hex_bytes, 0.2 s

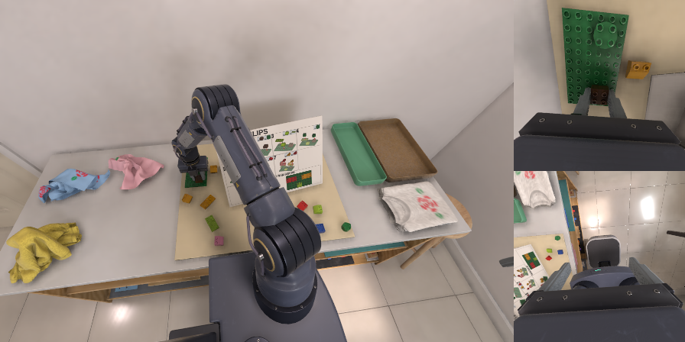R 397 347 15, 0 100 0, 14 0 -99, 110. L -257 797 522, 0 100 0, 99 0 10, 30. Base. Head 82 55. Camera 832, 0 82 57, 100 0 0

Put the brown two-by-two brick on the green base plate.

7FD7F97FF8008008000008037FD7D1800800800FF7800800800800800
